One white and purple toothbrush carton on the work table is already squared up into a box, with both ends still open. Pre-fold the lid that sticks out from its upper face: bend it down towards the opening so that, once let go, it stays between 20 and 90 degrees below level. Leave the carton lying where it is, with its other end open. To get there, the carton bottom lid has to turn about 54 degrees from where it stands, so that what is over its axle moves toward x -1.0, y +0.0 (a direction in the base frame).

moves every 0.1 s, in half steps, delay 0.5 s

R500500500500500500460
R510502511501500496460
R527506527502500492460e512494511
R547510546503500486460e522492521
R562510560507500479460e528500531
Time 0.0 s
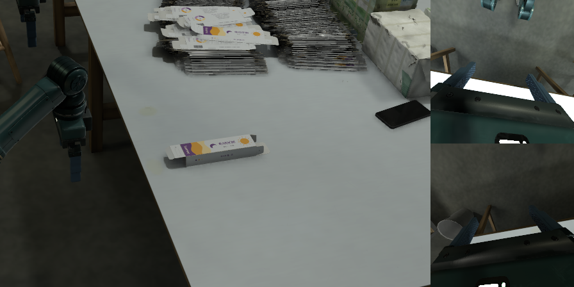C540 R448758539501600501466500594110e397735493 L408741636499600499466501594110e369717693

R571514568508500475460e532506538
R574516571506498475460e533506543
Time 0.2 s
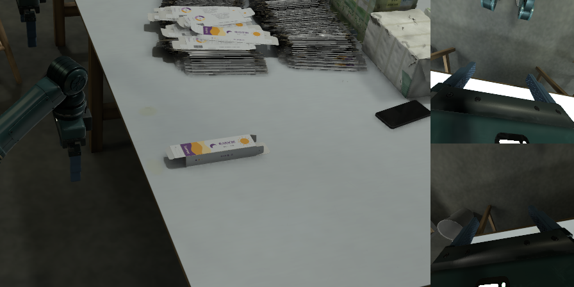C540 R449758540502600501466500594099e398735493 L407741636499600499466501594110e369717693

R574516571506498475460
R572518570508500475460
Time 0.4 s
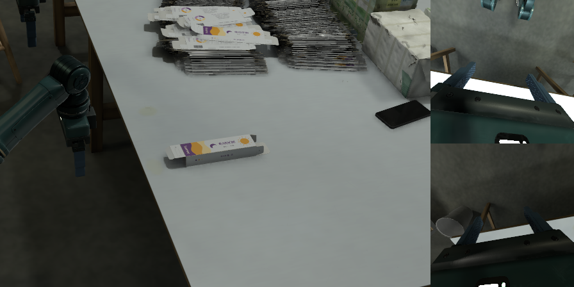C540 R452758543505600502466500594085e398735494 L408741636499600499467501594110e369717693

R572520570508500475460
R572520570508500475464
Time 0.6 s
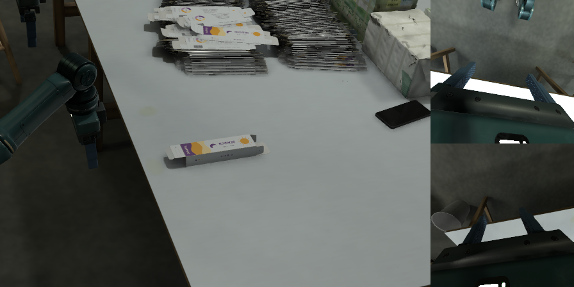C540 R461760552515599505466500594063e403735500 L408742636499600499466501594110e369717693

R572524570508500475500
R572528570506498473500
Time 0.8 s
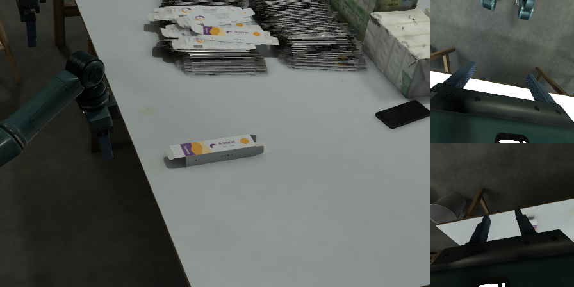C540 R468762559524597507466502594045e407736505 L408741636499600499467501594110e369717693

R565528564506498475500
R554526551506500481500
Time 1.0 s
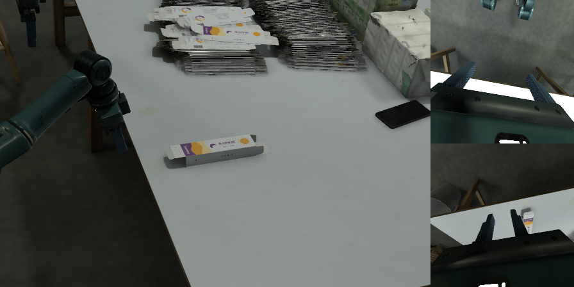C540 R474763565530595509466502594031e408736507 L408741636499600499467501594110e369717693

R540522538506500485500
R529516525503500488500
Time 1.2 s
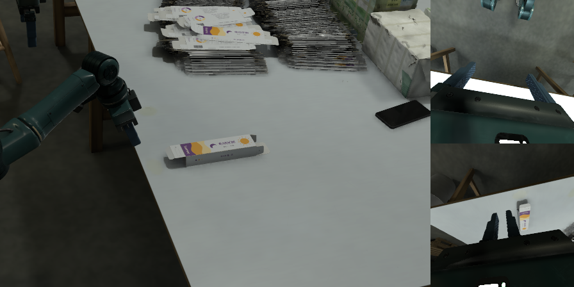C540 R483766574540591512466502594009e412739515 L408741636499600499467501594110e369717693

R519510517502500492500
R510506509
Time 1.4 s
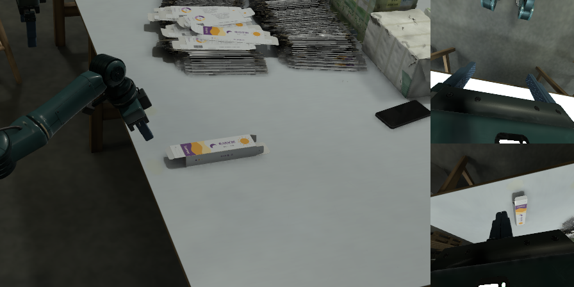C540 R489769580546588514465503594000e413739518 L408741636499600499467501594110e369717693

R503504503500500498500
hold
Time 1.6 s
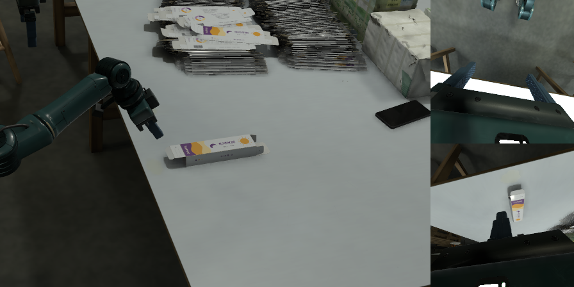C540 R494771585551584516466503594000e415741523 L408741636499600499467501594110e369717693

R500500500
hold
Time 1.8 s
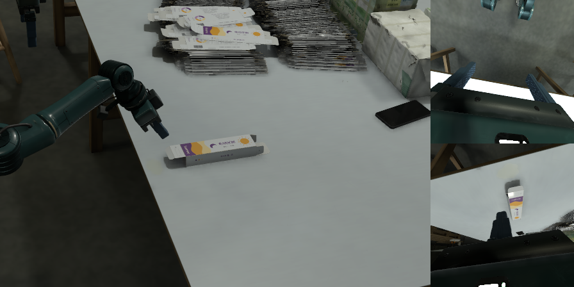C540 R497773588555582516466504594000e416743526 L408741636499600499467501594110e369717693

hold
R504512511
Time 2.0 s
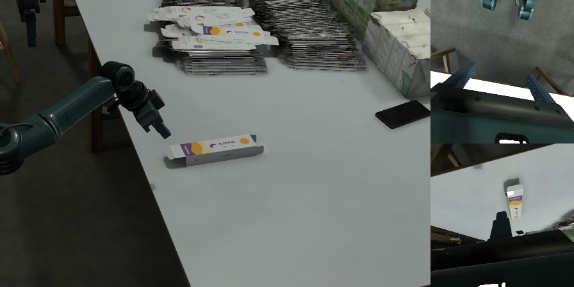C540 R497774588555582517466504594000e416743526 L408741636499600499467501594110e369717693

R508534528
R514560544
R518576554
R516580547
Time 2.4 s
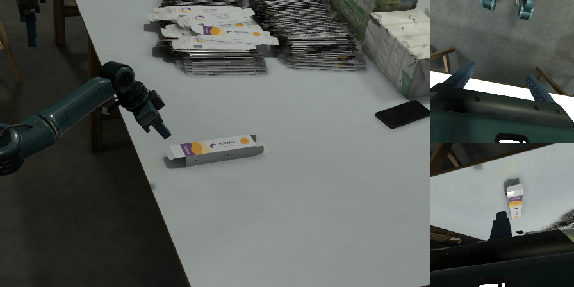C540 R497774588555582517466504594000e416743526 L408741636499600499467501594110e369717693

R515570532
R511554515
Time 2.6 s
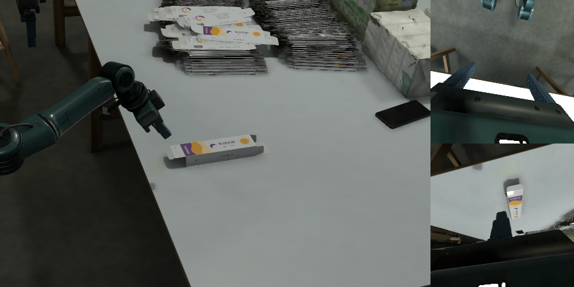C540 R498774589555582517466504594000e416743527 L407741636499600499467501594110e369717693

R509538506
R506526501
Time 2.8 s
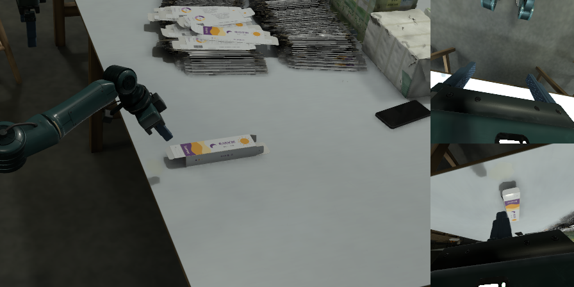C540 R499780593555582517466504594000e417745531 L408741636499600499467501594110e369717693

R503518503
R501512502
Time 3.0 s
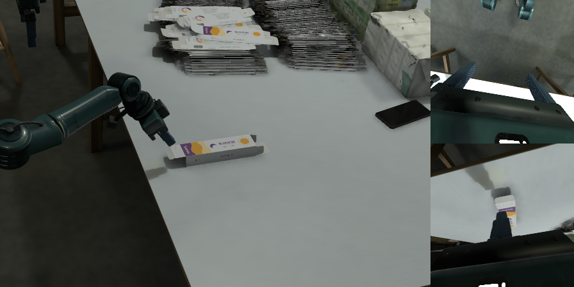C540 R501789599555582517466504594000e417749537 L408741636499600499467501594110e369717693

hold
hold
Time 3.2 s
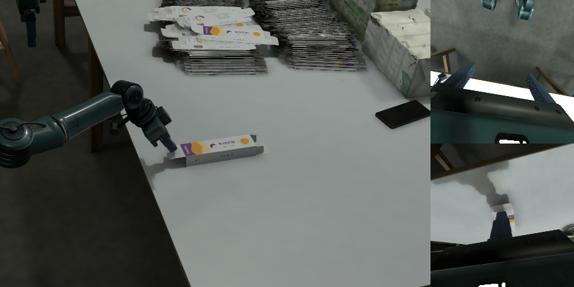C540 R502795601555582517466504594000e417751541 L408741636499600499467501594110e369717693

hold
R499494498
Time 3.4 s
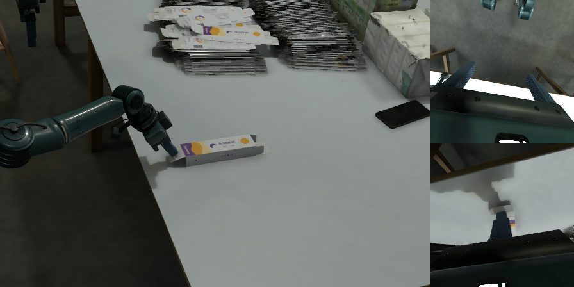C540 R503799601555582517466504594000e417752542 L408741636499600499467501594110e369717693

R497484497
R490470498
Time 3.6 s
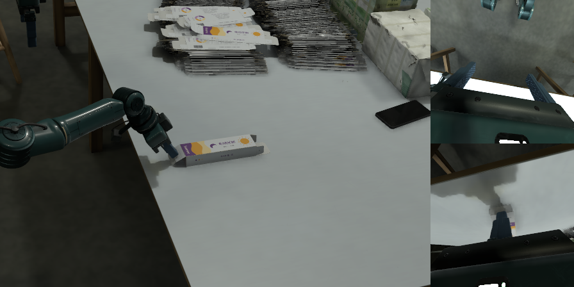C540 R503800601555582517466504594000e417753542 L408741636499600499467501594110e369717693

R484460496
R481460494
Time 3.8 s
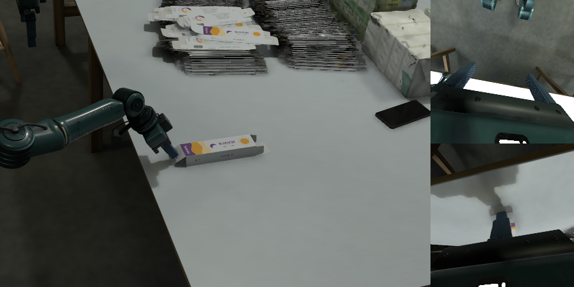C540 R503800601555582517466504594000e417753542 L408741636499600499467501594110e369717693

R481468494
R487482495
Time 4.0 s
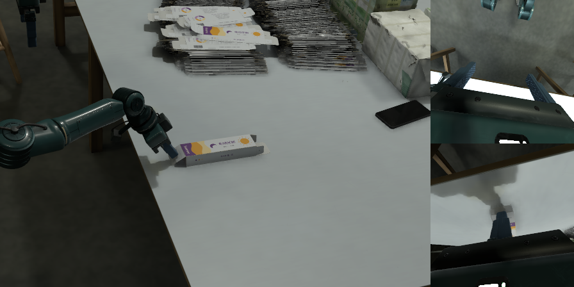C540 R503799601555582517466504594000e417752542 L408741636499600499467501594110e369717693

R495492497
hold
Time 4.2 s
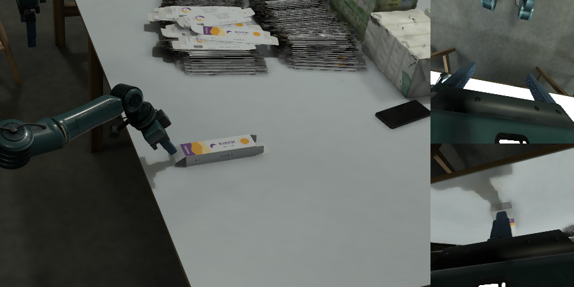C540 R501796601555582517466504594000e417751540 L408741636499600499467501594110e369717693

R500500500
R500500502500500500540
